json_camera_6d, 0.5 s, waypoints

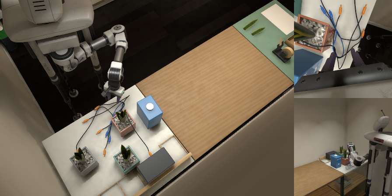R -201 9 1439, -14 60 79, -92 -38 13, 48. Base. Camera 1465, 4 -42 -91
{"arm": {"position": [-0.201, 0.009, 1.439], "rotation": [-0.377, 0.706, -0.600, -0.916, -0.379, 0.130], "gripper": 0.048}, "base": [0.000, 0.000, 0.000]}

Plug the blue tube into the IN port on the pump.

{"arm": {"position": [-0.287, 0.129, 1.399], "rotation": [-0.248, 0.714, -0.654, -0.964, -0.250, 0.092], "gripper": 0.032}, "base": [0.000, 0.000, 0.000]}
